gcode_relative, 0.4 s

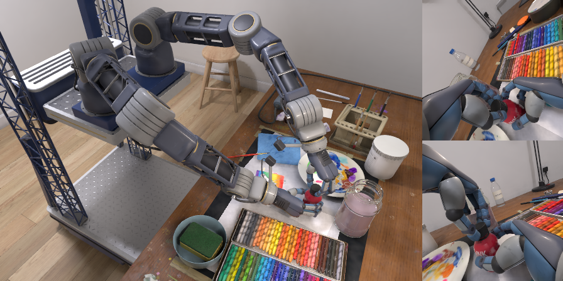R 897 -93 38, 54 77 -34, 82 -58 1, 39, tips 13 13 105, 20 64 105, 6 65 105, -9 36 47. L 898 -92 84, 0 0 -100, -89 46 0, 19, tips 13 -22 104, 21 -52 105, 4 -54 104, -9 -35 48. Camera 914 -693 734, -37 65 -67, 87 49 -1

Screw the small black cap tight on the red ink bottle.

T1 G91 G1 X0.3 Y0.3 Z-0.1 A0.0 B0.0 C0.0 S24.2
T2 G91 G1 X0.7 Y2.3 Z1.1 A-0.1 B-0.1 C-4.8 S3.6
